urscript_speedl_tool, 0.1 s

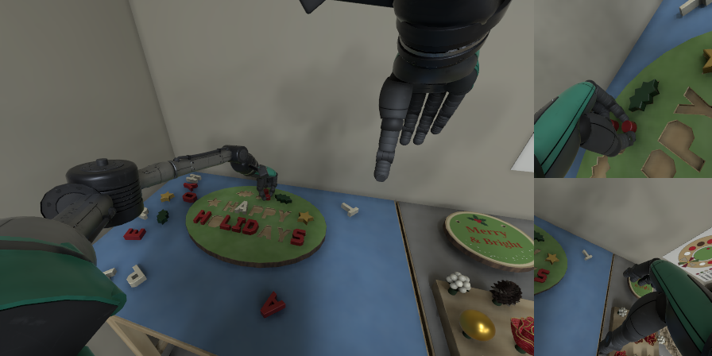R 157 142 271, 0 100 0, 55 0 84, 96, tips 15 -12 123, 21 106 124, 4 106 125, -13 107 122, -28 104 102. L -19 486 636, 0 100 0, -74 0 -67, 7, tips 15 -30 125, 16 -60 125, 7 -44 65, -10 -42 58, -22 -41 52. Base. Head 33 29. Camera 523, -2 55 84, 100 4 0

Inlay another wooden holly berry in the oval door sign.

speedl(in_tool([0.000, 0.000, 0.000, 0.00, 0.00, 0.00]), a=5) # right
rq_move(0) # right
set_thumb([0.000, 0.000, 0.000]) # right
set_index([0.000, 0.000, 0.000]) # right
set_middle([0.000, 0.000, 0.000]) # right
set_ring([0.000, 0.000, 0.000]) # right
set_little([0.000, 0.000, 0.000]) # right
speedl(in_tool([0.000, 0.000, 0.000, -0.02, 0.03, 0.00]), a=5) # left
rq_move(255) # left
set_thumb([0.000, 0.000, 0.000]) # left
set_index([0.001, -0.015, 0.002]) # left
set_middle([0.000, 0.000, 0.000]) # left
set_ring([0.000, 0.000, 0.000]) # left
set_little([0.000, 0.000, 0.000]) # left
set_base([0.000, 0.000, 0.00])
set_head([0.00, 0.00])
